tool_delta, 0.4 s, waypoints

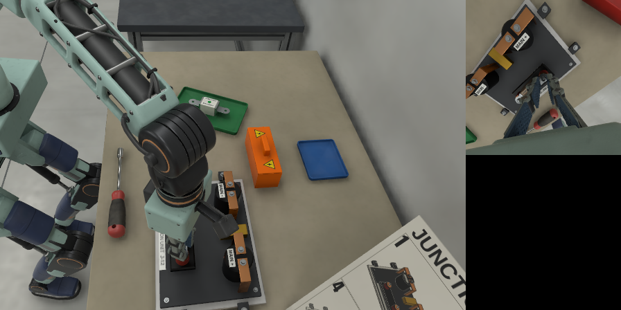R -35 590 273, 0 100 1, -36 1 -93, 16. Camera 674, 7 77 63, 100 -9 0

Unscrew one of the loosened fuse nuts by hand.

R500500500500501599500
